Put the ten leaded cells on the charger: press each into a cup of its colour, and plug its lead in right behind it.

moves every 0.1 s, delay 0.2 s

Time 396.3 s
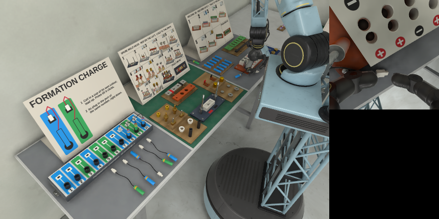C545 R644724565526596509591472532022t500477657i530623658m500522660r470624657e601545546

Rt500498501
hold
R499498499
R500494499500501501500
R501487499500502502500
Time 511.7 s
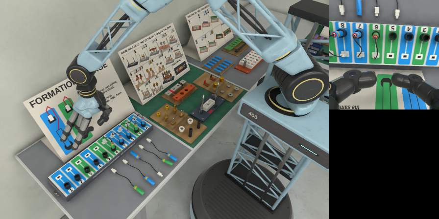C545 R432690417497600497435496424022t500476658i530619662m500522660r470625657e517541413

R509499508 B513500500
R509500508 B512500500
R509500508 B511500500
R507500507 B510500500
R507500506 B509500500
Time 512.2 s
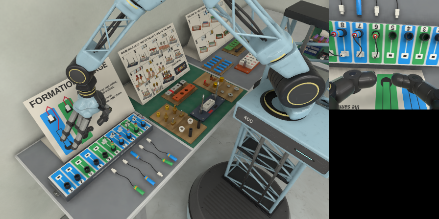C545 R432690417498600497435496424022t500476658i530619662m500522660r470625657e515538411

R506499505 B508500500
R505499504 B506500500
R504500503 B505500500
R503500503 B504500500
B503500500
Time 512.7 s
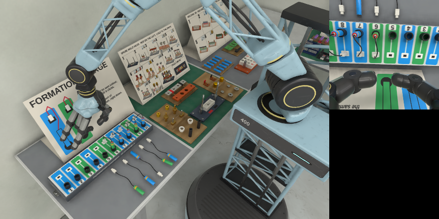C545 R432690417498600497435496424022t500476658i530619662m500522660r470625657e513537410

R501500501
hold
hold
hold
R501500498500503500500
R503500497500507500500
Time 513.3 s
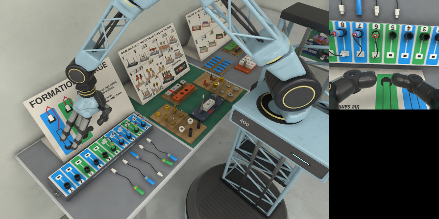C545 R432690417498600497435496424022t500476658i530619662m500522660r470625657e513537410

R506500494500512500500
R507499492499517501500
R508499490499519501500
R508500491500519500500
R507500490500518500500
